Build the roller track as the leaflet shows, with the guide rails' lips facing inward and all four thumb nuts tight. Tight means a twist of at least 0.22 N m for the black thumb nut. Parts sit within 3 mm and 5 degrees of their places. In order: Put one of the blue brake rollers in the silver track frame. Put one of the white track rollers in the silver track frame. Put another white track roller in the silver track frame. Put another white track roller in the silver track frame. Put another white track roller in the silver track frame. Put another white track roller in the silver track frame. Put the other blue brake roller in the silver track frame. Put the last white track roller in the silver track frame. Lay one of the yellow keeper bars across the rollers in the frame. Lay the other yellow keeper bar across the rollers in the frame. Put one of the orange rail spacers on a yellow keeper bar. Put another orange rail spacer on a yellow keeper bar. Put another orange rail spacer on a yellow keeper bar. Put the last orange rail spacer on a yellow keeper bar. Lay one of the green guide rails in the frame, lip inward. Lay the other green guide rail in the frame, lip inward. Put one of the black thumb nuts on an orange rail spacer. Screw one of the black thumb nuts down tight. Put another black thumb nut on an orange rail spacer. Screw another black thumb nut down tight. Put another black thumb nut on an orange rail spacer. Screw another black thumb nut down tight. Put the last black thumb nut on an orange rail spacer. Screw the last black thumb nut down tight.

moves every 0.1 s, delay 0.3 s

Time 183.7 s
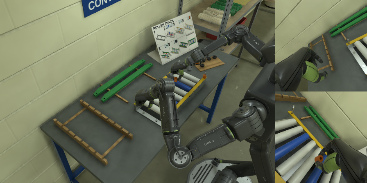C543 R560747540500600500406500535008t516530624i517560625m506545562r490542556l478542551e650679566 L513716455500600500588500452017t515476625i515431626m506457574r490460566l479461560e549710382

R459490458500493501500
R460492459500492501500
R460494460500492501500
R462497461500493501500e466517459
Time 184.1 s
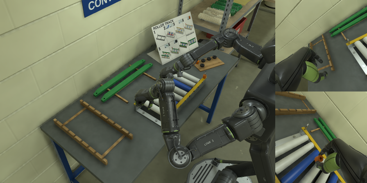C543 R539742519500600500403500523007t517531624i517560625m506545562r490543556l478542551e632679553 L513716455500600500588500452017t515476625i515431626m506457574r490460566l479461560e549710382

R473505472500495501500e476524469
R486512485e487524480
R495509495e494517490
hold
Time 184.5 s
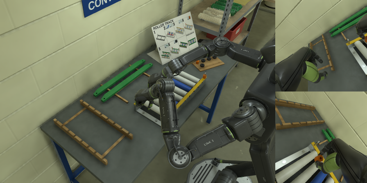C543 R526743505500600500401500515007t517531624i517560625m506545562r490543556l478542551e619685537 L513716455500600500588500452017t515476625i515431626m506457574r490460566l479461560e549710382

hold
hold
hold
Rt500519494
